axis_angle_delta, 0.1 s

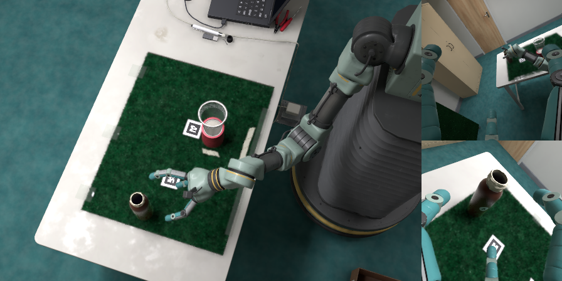R 501 -624 156, 33 -79 -52, -92 -39 0, 126, tips 0 -71 146, 61 35 147, -61 35 147. L 429 55 555, 16 -97 -16, -99 -16 -1, 142, tips 0 82 147, 71 -41 147, -71 -41 147. Camera 811 -389 1498, -35 -12 -93, -31 95 -1

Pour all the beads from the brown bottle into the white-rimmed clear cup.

right position: 0.1 0.1 0.1; thumb: 0.0 0.0 0.1; index: 0.0 0.1 0.1; middle: 0.0 0.1 0.1
left position: 0.0 0.0 0.0
